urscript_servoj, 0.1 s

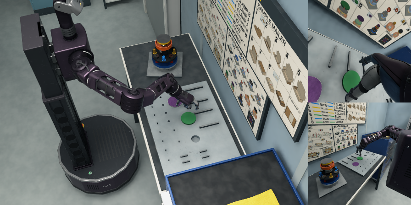R joints 102 62 -125 109 -134 63 -86, 511 -316 101, 0 0 -100, 86 -51 0, 81, tips 13 -10 103, 20 89 104, 5 89 106, -8 34 55, -18 33 50. Torso joints 593. Base. Camera 131 -1399 1577, 12 61 -78, 96 -28 -7
servoj([1.7870, 1.0904, -2.1766, 1.9062, -2.3313, 1.0923, -1.4933])
rq_move(0)
set_thumb([0.013, -0.010, 0.103])
set_index([0.020, 0.089, 0.104])
set_middle([0.005, 0.089, 0.106])
set_ring([-0.008, 0.034, 0.055])
set_little([-0.018, 0.033, 0.050])
set_torso([0.593])
set_base([0.000, 0.000, 0.0000])

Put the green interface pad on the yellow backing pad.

servoj([1.6650, 1.1261, -2.1097, 1.8513, -2.3964, 1.0390, -1.5165])
set_ring([-0.008, 0.033, 0.055])
set_torso([0.598])
set_base([0.000, 0.000, -0.0001])
